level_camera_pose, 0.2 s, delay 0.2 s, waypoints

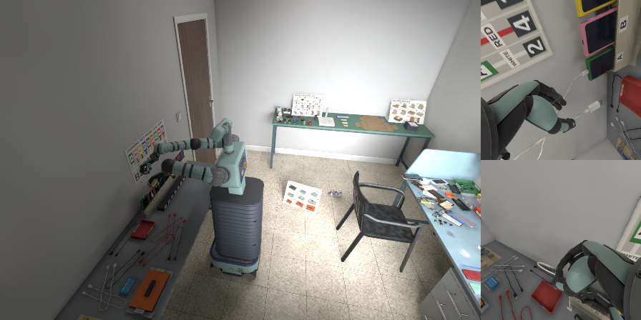R -644 954 1262, 6 70 -72, -99 11 2, 0, tips 14 34 90, 16 45 91, 5 38 54. L -643 1097 1318, -20 41 -89, 98 0 -21, 28, tips 13 -19 105, 17 -59 105, 4 -59 105. Base. Camera 2147, -1 55 83, 100 1 0
R339739566506570428401511502000t500500500i500500500m500500500 L339774580480541411598500479028t500500500i500500500m500500500 B500500500

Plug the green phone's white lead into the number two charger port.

R339739566506570428401511503000t501504498i501497498 L339779578480541411598500479028t500500499
